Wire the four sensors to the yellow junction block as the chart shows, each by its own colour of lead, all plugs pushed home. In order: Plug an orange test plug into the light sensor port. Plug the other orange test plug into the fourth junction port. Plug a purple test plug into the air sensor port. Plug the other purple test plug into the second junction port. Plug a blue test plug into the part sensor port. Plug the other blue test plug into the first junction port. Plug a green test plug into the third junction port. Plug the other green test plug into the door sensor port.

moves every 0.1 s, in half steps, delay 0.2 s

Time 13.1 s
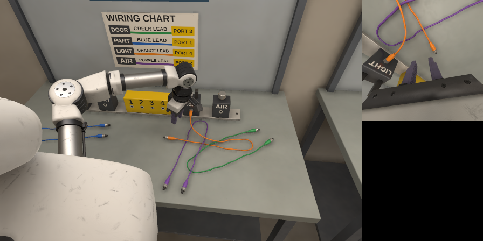C544 R488670423481598508462500407030e415607384

R488508486
hold
R500500500500500500500
hold
R500502500
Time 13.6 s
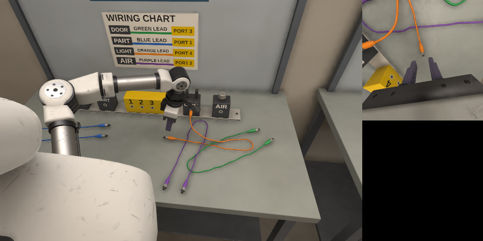C544 R484672418480598504481500402030e412606383

R500522500
R498548499
R498564499500502500500
R498566499
R498558499500502500500
R500548500
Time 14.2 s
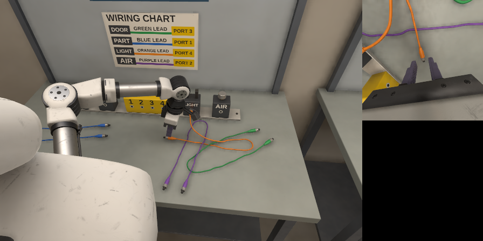C544 R484684418480598504480500402030e412612385

R500530500
hold
hold
R500500500500500500470
hold
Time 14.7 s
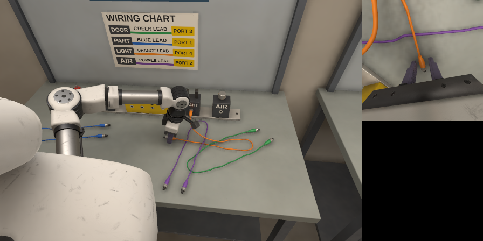C544 R484691417480598504479500402030e412615386

hold
hold
hold
hold
hold
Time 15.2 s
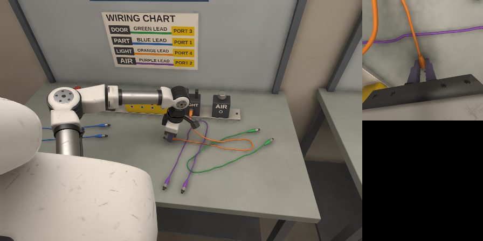C544 R484691417480598504479500402013e412615386

hold
hold
R500494500500502500500
R499462502500508500500
R496428505500520500500
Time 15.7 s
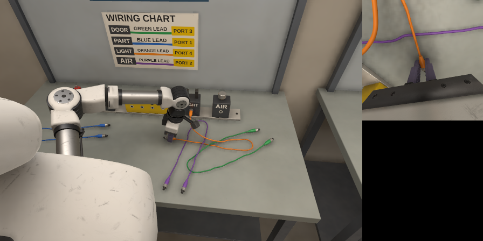C544 R484690417480598504479500402013e412615386

R490414513500552500500
R482420527500584500500
R473444542500598500500
R465470554500602500500
R466498562500602500500
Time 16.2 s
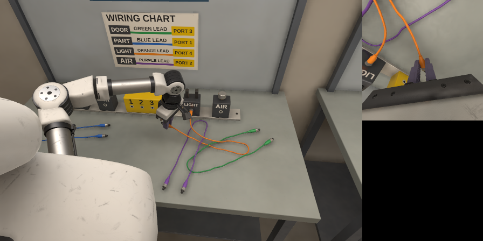C544 R480671423485598515430500428013e405608381

R470516567500600500500
R482534564502588501500
R492544557502570501500
R499540542502544501500
R501528526500520500500
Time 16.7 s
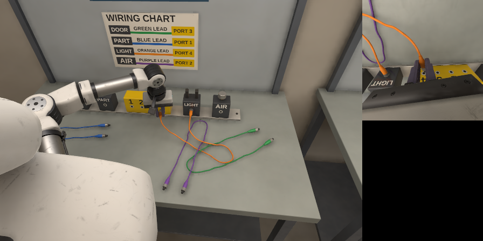C544 R474676440501598520400500504013e396618380

R502514511
hold
hold
hold
hold
hold
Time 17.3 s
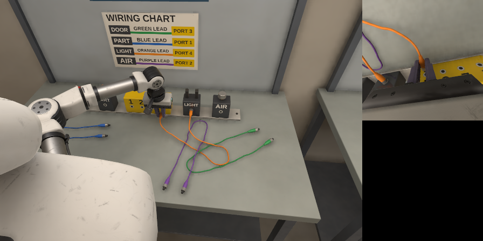C544 R474680443503598520401500512013e397621381

R499498504
R500498507
R500496510
R500498510
R500498510
R502500511
R502500511
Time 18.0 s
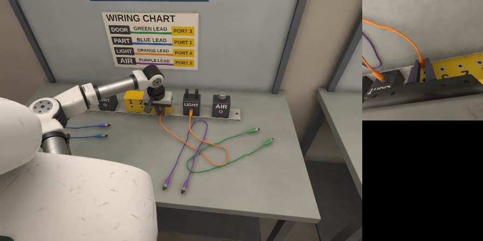C544 R474680445503598520401500512013e398621382

R502500511
R499498514
R499498514
R500498517
R501498518
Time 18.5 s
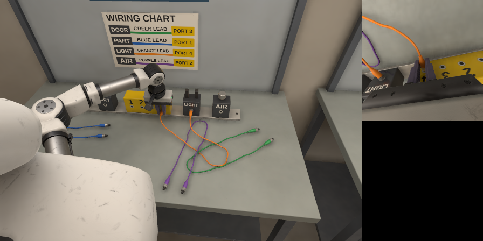C544 R474680447503598519401500513013e400622383

R500498517
hold
hold
R498498503
R497498498
R496498495
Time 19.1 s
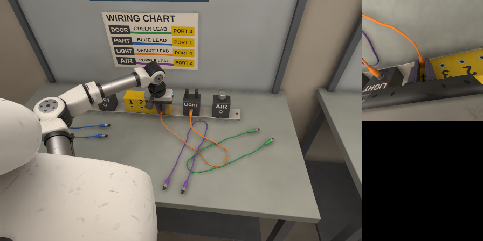C544 R474680449503598519401500513013e401622383

hold
hold
R500498500500500500500
hold
hold
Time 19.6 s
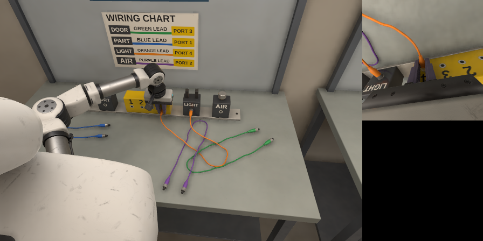C544 R474680449503598521401501513013e400622383

hold
R498498499500500500518
hold
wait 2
R501498498
R499478482499500502500
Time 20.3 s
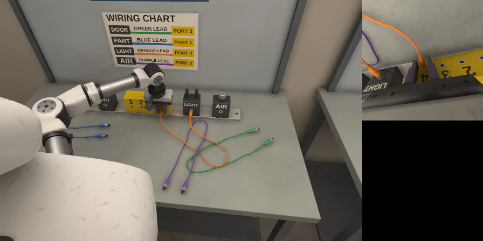C544 R474680448503598521401501513031e400621382

R498452459
R502448424494504501500
R509464392486508502500
R515484374482510504500
R517494368479512504500
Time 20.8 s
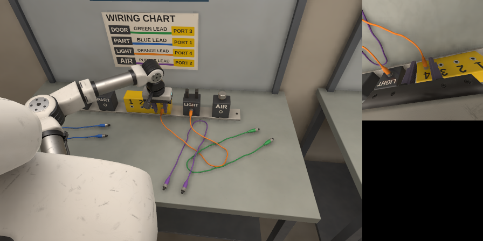C544 R475671436503598518401500515031e395615378

R517500368476514505500
R515502369475514506500
R517502368475514506500
R517500368475514506500
R516504372478512506500
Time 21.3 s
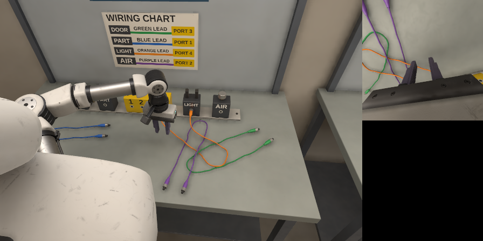C544 R479670401499600499403499526031e393613376

R513510380481512506500
R510522403484510505500
R510534430488506503500
R507538460
R504534485e506508505
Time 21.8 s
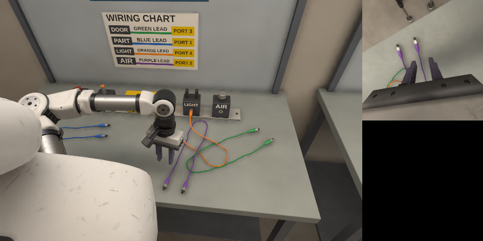C544 R483673371493598483407500536031e397615379

R500520497497500500500
R500508500
R500502500500500500500
hold
hold
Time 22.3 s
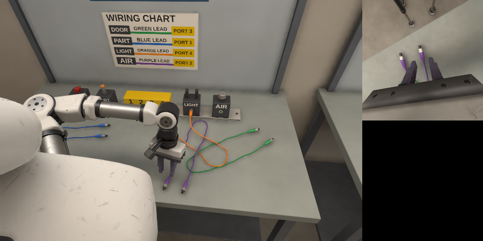C544 R483679368492598480407500536031e397616380

R499520494
R498546489500498500500
R496556485500496500500
R496550485500496500500
R496530492
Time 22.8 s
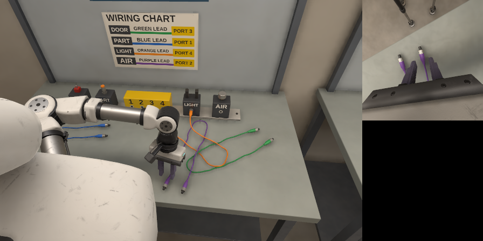C544 R483685366492598481407500536031e397620381

R500510497
hold
R500500500500500500469
hold
hold
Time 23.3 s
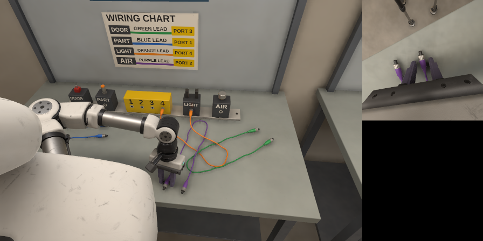C544 R483691365493598481406500534031e397621381

hold
hold
hold
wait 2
R502466501500494500500
R505430504500484500500
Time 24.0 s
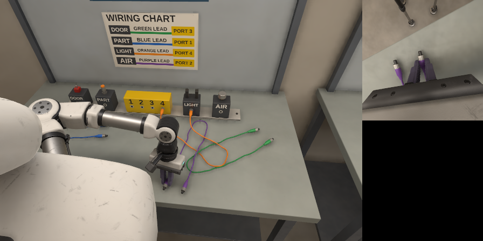C544 R482691365493598481406500534013e397621381

R520412517500458500500
R535414534500430500500
R552438551500414500500
R563468562498408499500
R567488568498404499500e528496513
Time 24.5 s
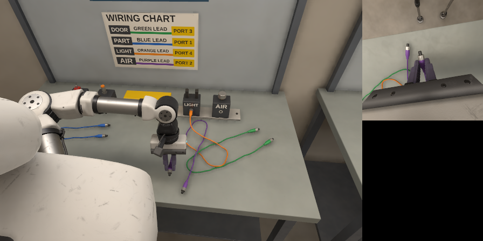C544 R489671372502598480401500488013e398610378

R564498568501404498500e526496512
R561500566503404500500e529500514
R558500566503402500500e532500514
R556502565501402498500e535506516
R555502564501404498500e541502516
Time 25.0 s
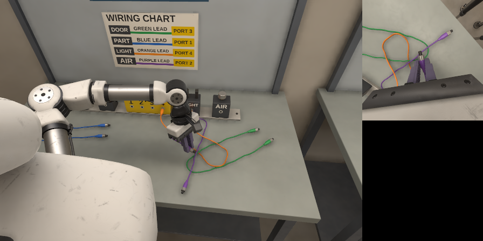C544 R506669390517598489448500415013e407608382

R553502562500404500500e549494514
R555502564502402501500e555500516
R556502565503402500500e564494515
R555502566503404500500e570506517
R554500571503404500500e578508516
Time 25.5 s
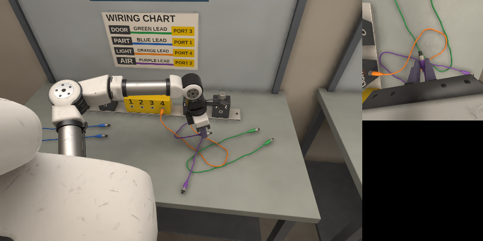C544 R521670407519598506535499406013e421608386

R555506574502404501500
R555514576502410501500
R548524576503418500500
R534536568503432500500
R520540557503450500500
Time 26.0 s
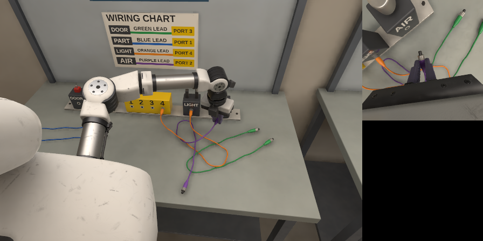C544 R535672426507598518593500464013e444610389

R508536539502474501500
R503526522502492501500
R500514510
R500506503500500500500
hold
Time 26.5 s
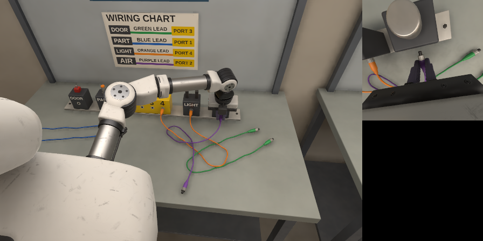C544 R537680436502598521599500487013e453615390

hold
hold
R502498504
R504498508
R504500511
R504502511
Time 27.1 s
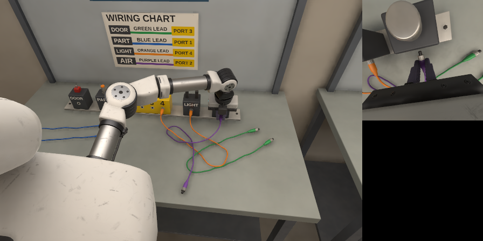C544 R538680437502598520599500488013e453615390

R502500511
R502498511
R502498511
R505500514
R505500516
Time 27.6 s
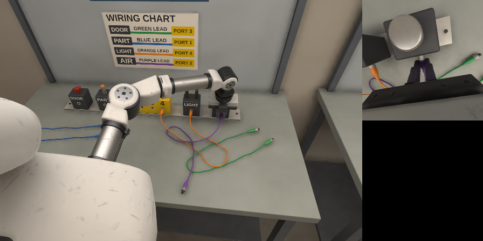C544 R538680439502598520599501488013e455616390

R506500519
R506500519
hold
hold
R502500507
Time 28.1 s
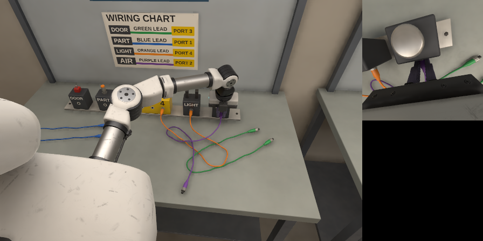C544 R538680440501598519599501488013e457617390

R503500500
hold
hold
R502498497501500498500
hold
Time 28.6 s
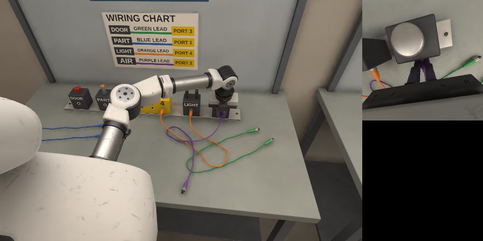C544 R538680440502598520599501488013e456616390

hold
hold
R502498497500500500517
hold
hold
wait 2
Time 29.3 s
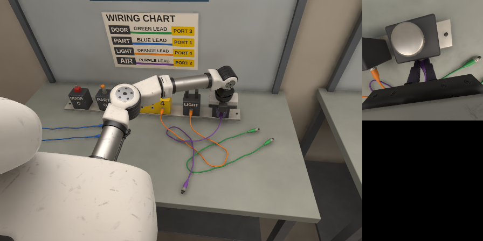C544 R539680440502598521599500488029e456616390

hold
R499494494
R492468477498502499500
R483446452496504499500
R464450421492506501500
R449470394486508502500
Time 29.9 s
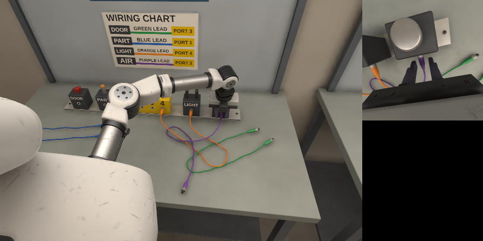C544 R538675436503598520599500487030e452612389

R439488382481512506500e422496501
R437496378478514506500e425514504
R435500376475514506500e430510500
R434500378475514506500e438502496
R432500377475516506500
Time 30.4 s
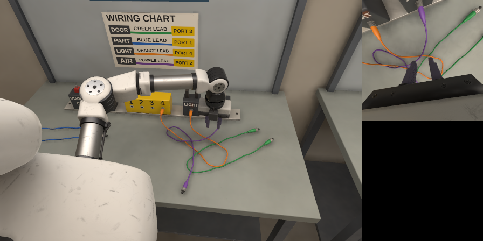C544 R524670407501600506597500477030e432609388

R434500378477516508500
R436502382478514509500
R439504392481510508500
R448504409485508506500
R460506427489506504500
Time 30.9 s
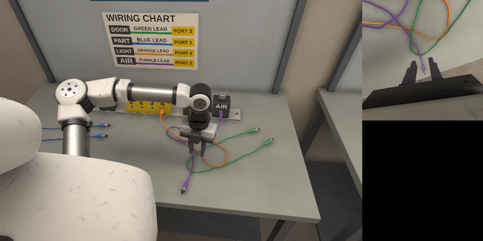C544 R506670375495599487593500464030e418609386

R474510451
R486510472
R494506488497500500500
hold
hold
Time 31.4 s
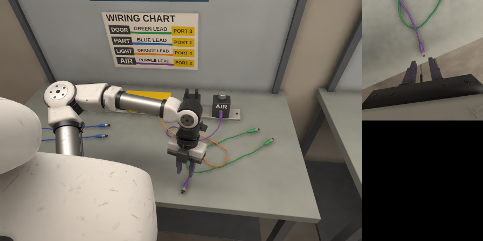C544 R498672361492598482592500461030e414609385

hold
R501528498
R501554498500498500500e502532511
R500566500e506538512
R502566501500498500500e504532511
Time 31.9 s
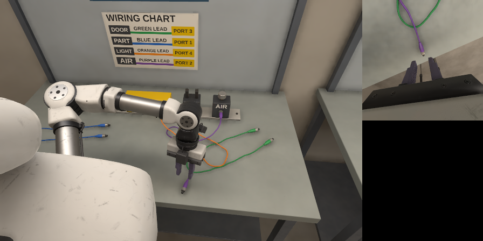C544 R499676360492598481592500461030e414612386

R503558500
R501546498
R500526500
R500508500500498500500
hold
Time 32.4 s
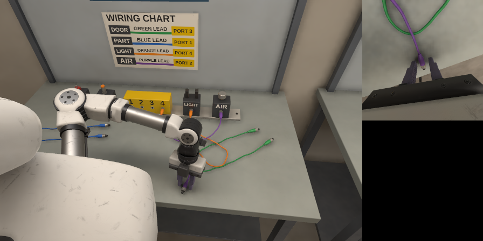C544 R499691360492598480593500462030e416619388

R502502501500500500470
hold
hold
hold
hold
hold
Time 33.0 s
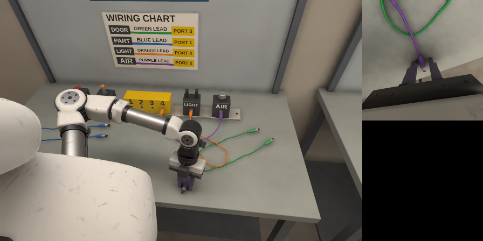C544 R499691360492598480593500463021e416619388

hold
hold
R496464502500504500500
R492426507500514500500
R481406526500538500500
R466412549500562500500
